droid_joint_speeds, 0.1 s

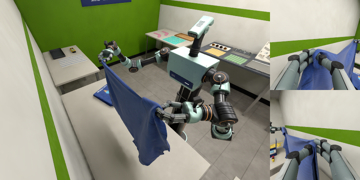R joints 52 36 95 89 -66 65, 641 -255 1513, 67 74 0, 74 -67 0, 0, tips 0 -5 146, 12 5 147, -12 4 147. L joints 51 36 103 76 -63 76, 639 252 1524, 77 -64 0, -64 -77 -1, 0, tips 0 7 146, 12 -6 148, -12 -6 147. Torso joints 850. Base. Camera 890 438 1895, -44 -61 -67, -81 59 0

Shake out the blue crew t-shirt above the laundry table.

[-0.08, 0.16, 0.21, 0.10, 0.08, 0.13, 1.00, 0.000, 0.000, 0.000, 0.000, 0.000, 0.000, 0.000, 0.000, 0.000, -0.06, 0.15, 0.21, 0.06, 0.05, 0.16, 1.00, 0.000, 0.000, 0.000, 0.000, 0.000, 0.000, 0.000, 0.000, 0.000, 0.000, 0.128, -0.007, 0.01]
